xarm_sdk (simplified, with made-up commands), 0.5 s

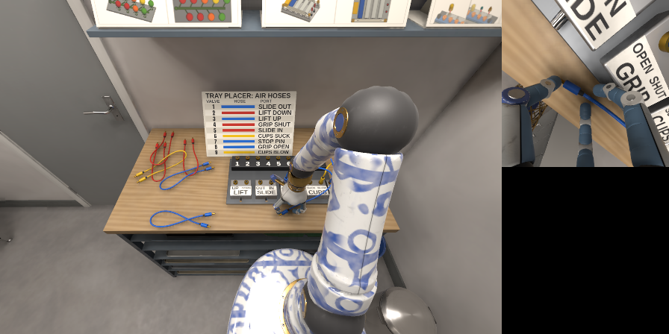R 403 -1 30, 1 0 -100, 36 -93 0, 43, tips 0 -47 147, 18 11 147, -18 11 147. Base. Head 0 50. Camera 18 151 734, 64 0 -77, 0 -100 0
arm.set_servo_cartesian([402.6, -1.0, 29.5, 179.8, -0.2, 21.1])
arm.set_gripper_position(260)
arm.move_thumb(0.0, -47.0, 147.1)
arm.move_index(18.1, 11.1, 147.1)
arm.move_middle(-18.1, 10.7, 146.6)
base.move(0.0, 0.0, 0.0)
head.move(0.0, 50.0)

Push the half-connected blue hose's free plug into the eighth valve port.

arm.set_servo_cartesian([402.7, -1.4, 40.9, 179.8, -0.2, 21.0])
arm.set_gripper_position(259)
arm.move_thumb(0.0, -46.1, 146.9)
arm.move_index(18.5, 10.4, 147.0)
arm.move_middle(-17.4, 10.4, 146.5)
base.move(-0.1, -0.2, 0.0)
